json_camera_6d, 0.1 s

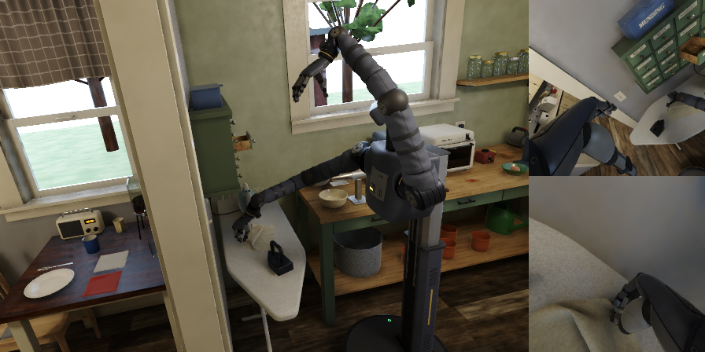R -112 326 1703, 11 93 36, -98 16 -13, 0, tips 15 38 122, 17 55 123, 6 45 63, -10 43 57, -22 42 51. L 172 -295 1242, 10 93 36, 98 -16 15, 96, tips 15 12 123, 21 -106 124, 4 -106 125, -13 -107 122, -28 -104 102. Camera 1794, -10 -93 -36
{"right": {"position": [-0.112, 0.326, 1.703], "rotation": [0.183, 0.334, -0.925, -0.978, 0.162, -0.134], "gripper": 0.000, "thumb": [0.015, 0.038, 0.122], "index": [0.017, 0.055, 0.123], "middle": [0.006, 0.045, 0.063], "ring": [-0.010, 0.043, 0.057], "little": [-0.022, 0.042, 0.051]}, "left": {"position": [0.172, -0.295, 1.242], "rotation": [-0.192, -0.338, 0.921, 0.976, -0.160, 0.145], "gripper": 0.096, "thumb": [0.015, 0.012, 0.123], "index": [0.021, -0.106, 0.124], "middle": [0.004, -0.106, 0.125], "ring": [-0.013, -0.107, 0.122], "little": [-0.028, -0.104, 0.102]}}

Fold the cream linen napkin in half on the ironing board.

{"right": {"position": [-0.112, 0.330, 1.705], "rotation": [0.182, 0.334, -0.925, -0.977, 0.164, -0.133], "gripper": 0.000, "thumb": [0.016, 0.040, 0.122], "index": [0.017, 0.054, 0.123], "middle": [0.006, 0.045, 0.063], "ring": [-0.010, 0.043, 0.056], "little": [-0.022, 0.042, 0.051]}, "left": {"position": [0.170, -0.295, 1.242], "rotation": [-0.192, -0.337, 0.922, 0.976, -0.161, 0.145], "gripper": 0.096, "thumb": [0.015, 0.012, 0.123], "index": [0.021, -0.106, 0.124], "middle": [0.004, -0.106, 0.125], "ring": [-0.013, -0.107, 0.122], "little": [-0.028, -0.104, 0.102]}}
